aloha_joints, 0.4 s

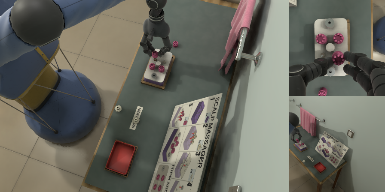R joints 128 -18 -114 86 -72 35 4, 645 296 115, 10 -22 -97, -99 -10 -8, 18, tips 0 -17 176, 15 22 178, -15 25 178. Torso joints 483. Camera 942 -239 1114, -23 30 -93, 87 48 -5
[2.229, -0.320, -1.990, 1.501, -1.252, 0.609, 0.063, 0.12, 0.000, -0.017, 0.176, 0.015, 0.022, 0.178, -0.015, 0.025, 0.178, 0.483]

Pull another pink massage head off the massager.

[2.232, -0.323, -1.989, 1.496, -1.255, 0.613, 0.060, 0.02, 0.000, -0.008, 0.173, 0.015, 0.008, 0.173, -0.015, 0.025, 0.178, 0.483]
